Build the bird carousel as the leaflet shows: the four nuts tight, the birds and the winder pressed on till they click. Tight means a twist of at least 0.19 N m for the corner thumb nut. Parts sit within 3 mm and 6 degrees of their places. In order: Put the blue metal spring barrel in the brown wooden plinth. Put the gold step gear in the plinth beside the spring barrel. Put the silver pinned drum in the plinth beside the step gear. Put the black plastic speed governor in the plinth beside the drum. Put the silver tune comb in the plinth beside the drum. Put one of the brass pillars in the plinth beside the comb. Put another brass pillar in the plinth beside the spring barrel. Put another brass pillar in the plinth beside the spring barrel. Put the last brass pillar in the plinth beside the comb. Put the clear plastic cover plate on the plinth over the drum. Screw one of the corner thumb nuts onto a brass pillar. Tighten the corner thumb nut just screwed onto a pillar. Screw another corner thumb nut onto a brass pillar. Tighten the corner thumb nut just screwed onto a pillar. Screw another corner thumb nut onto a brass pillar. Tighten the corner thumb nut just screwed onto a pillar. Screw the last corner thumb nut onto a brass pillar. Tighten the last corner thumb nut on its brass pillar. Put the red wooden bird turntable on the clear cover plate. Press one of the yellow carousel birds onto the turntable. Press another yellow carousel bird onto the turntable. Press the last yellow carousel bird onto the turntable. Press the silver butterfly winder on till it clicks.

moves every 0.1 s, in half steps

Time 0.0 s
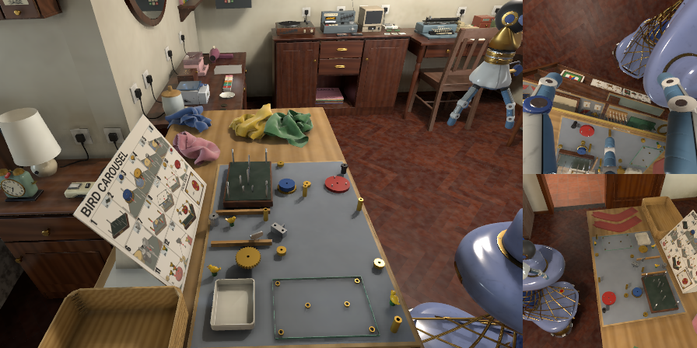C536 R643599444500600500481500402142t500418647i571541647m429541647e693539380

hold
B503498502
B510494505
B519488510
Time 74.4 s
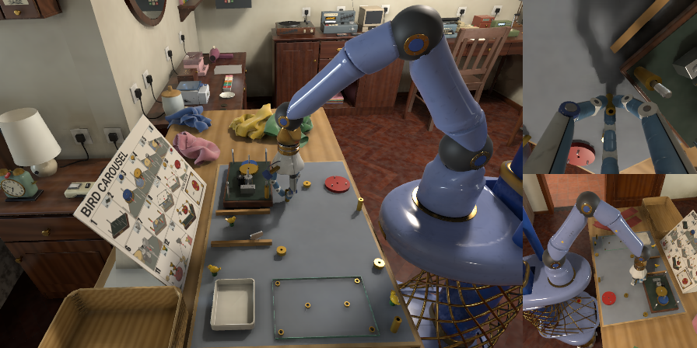C536 R512651430500600500471500596010t500488647i511506647m488507647e567535403

Rt500510495i489493493m513492492
Rm513493493
Ri489494494
hold
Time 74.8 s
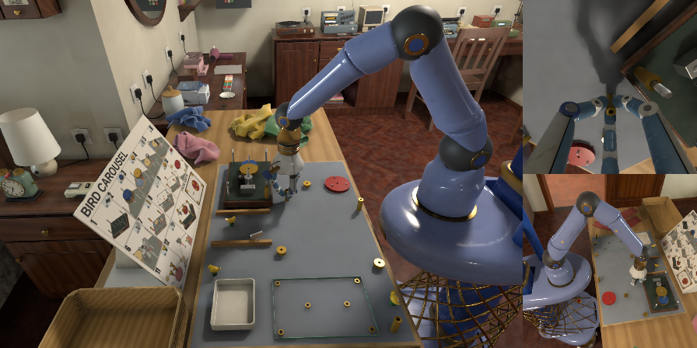C536 R512651430500600500471500596008t500489646i511506647m489507647e567535403

hold
R502486500
R502474500
R502466502
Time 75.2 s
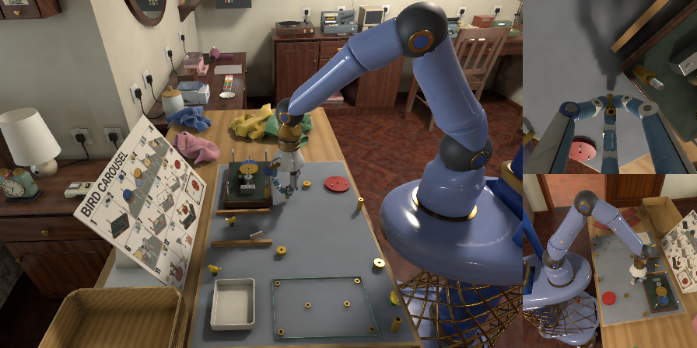C536 R512648430500600500471500596008t500489646i511506647m489507647e569534403

R498466502
R498478502
R500492500
hold
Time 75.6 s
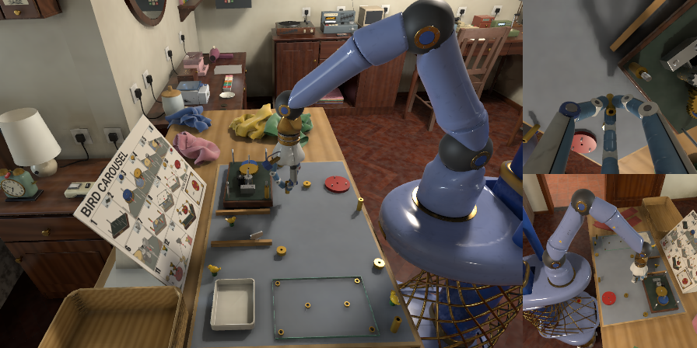C536 R512644430500600500471500596008t500489646i511506647m489507647e571532403

hold
R499482504
R496462511i488495494m512492493
R491444530
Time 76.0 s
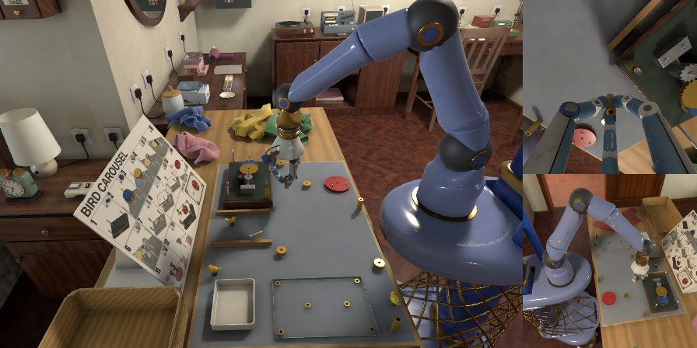C536 R511638432500600500471500596008t500489646i511506647m489507647e573531403

R482434553502500500500
R472440579502500502500
R465452599
R462468607
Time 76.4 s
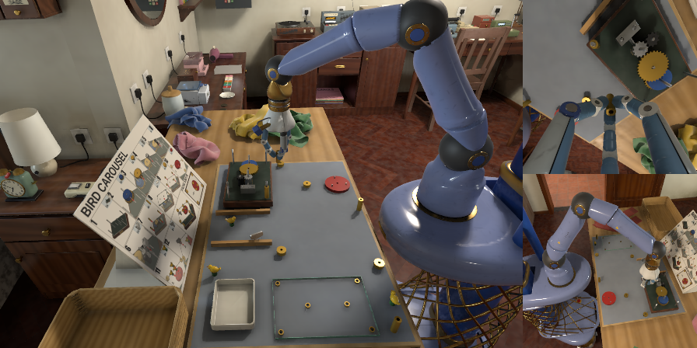C536 R505626450499600501471499596008t500489646i510506647m489506647e571532409

R465482609502500500500
R466496603504500501500
R470508592
R479518560
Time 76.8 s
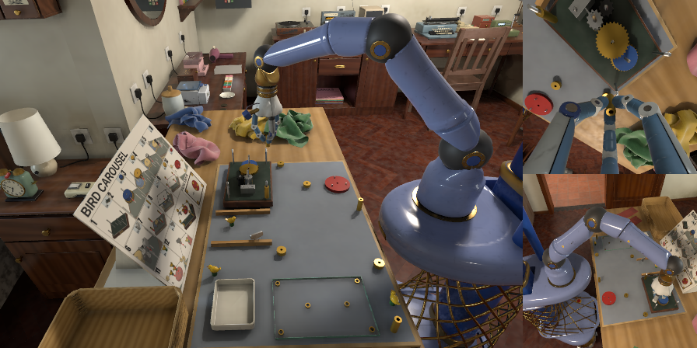C536 R498626471500600502471498596008t500489646i510507647m489506647e561541420

R489524530
R495518509
hold
hold
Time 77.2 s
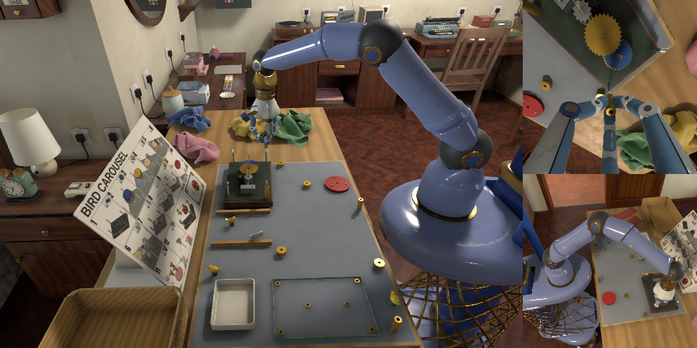C536 R497629473499600502471497596008t500489646i510507647m489506647e558544422

R500498500500500502500
hold
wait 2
R500498498
R500498498502500498500m512494493
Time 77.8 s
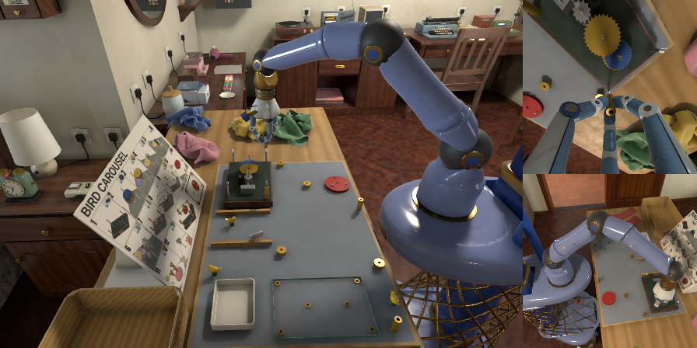C536 R497629473498600502471497596008t500489646i510507647m489506647e559543422

R500502498
R500510500
R500512500
R500512500
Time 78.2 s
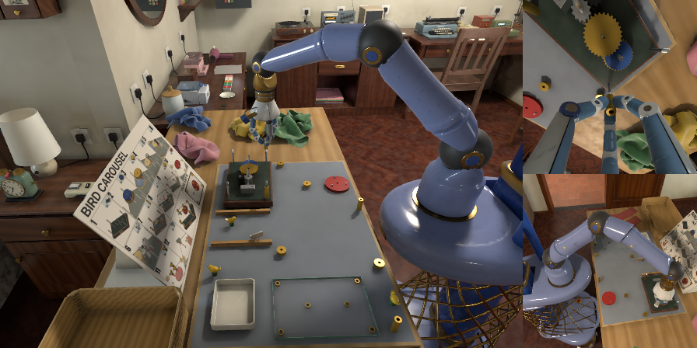C536 R497630473499600503471497596008t500489646i511507647m489507647e558544422

hold
R500502500
hold
hold
R500512500
